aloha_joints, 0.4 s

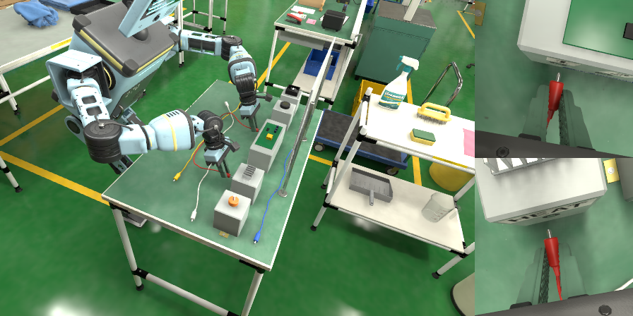R joints 125 45 -93 97 74 -77 56, 621 -247 60, 34 -1 -94, -4 -100 0, 13. L joints 123 18 -91 82 72 -80 64, 637 58 59, 34 -1 -94, -4 -100 0, 13. Torso joints 306. Base. Camera 837 -934 816, -18 70 -69, 93 34 10
[2.154, 0.310, -1.583, 1.438, 1.256, -1.400, 1.121, 0.11, 2.182, 0.791, -1.617, 1.693, 1.296, -1.336, 0.980, 0.11, 0.306, 0.000, 0.000, 0.000]

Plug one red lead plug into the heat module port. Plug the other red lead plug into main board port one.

[2.152, 0.307, -1.581, 1.413, 1.257, -1.395, 1.100, 0.00, 2.178, 0.793, -1.615, 1.668, 1.293, -1.326, 0.943, 0.00, 0.306, 0.000, 0.000, 0.000]
